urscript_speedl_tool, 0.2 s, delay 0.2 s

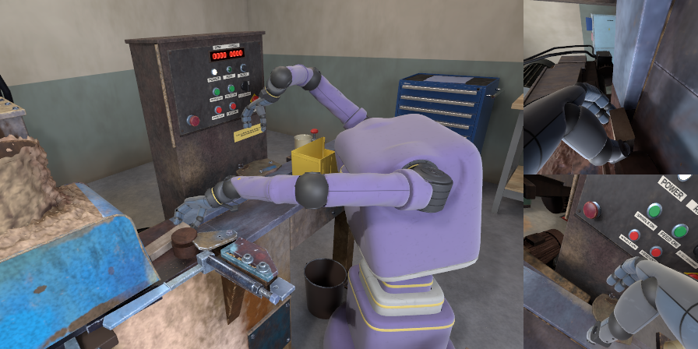R -40 338 1145, -9 99 -10, -72 1 69, 66, tips 17 -1 106, 26 81 107, 7 81 107. L -273 569 867, -53 65 -55, 79 13 -61, 41, tips 18 -10 106, 26 -67 106, 7 -67 106. Camera 1496, -2 42 91, 100 5 0

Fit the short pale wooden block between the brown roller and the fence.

speedl(in_tool([0.000, 0.000, 0.000, 0.00, 0.00, 0.00]), a=5) # right
rq_move(51) # right
set_thumb([0.000, 0.000, 0.000]) # right
set_index([0.000, 0.000, 0.000]) # right
set_middle([0.000, 0.000, 0.000]) # right
speedl(in_tool([-0.003, -0.008, -0.001, 0.00, 0.00, 0.00]), a=5) # left
rq_move(85) # left
set_thumb([0.000, 0.026, -0.005]) # left
set_index([0.000, -0.028, 0.000]) # left
set_middle([0.000, -0.013, 0.000]) # left
